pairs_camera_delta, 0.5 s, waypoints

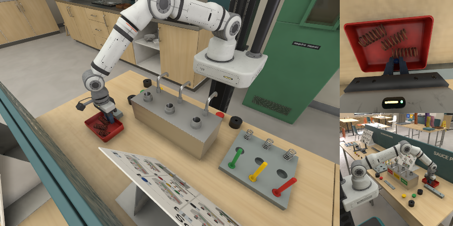R -291 34 745, 2 72 70, -78 -42 46, 14. Base. Camera 556, -2 -72 -70

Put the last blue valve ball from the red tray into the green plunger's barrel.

position x=+19 y=-66 z=-61 rotation rx=+2.3 ry=+8.0 rz=+3.4 grip=-4 | base forward=+0 left=+0 turn_left=+0.0
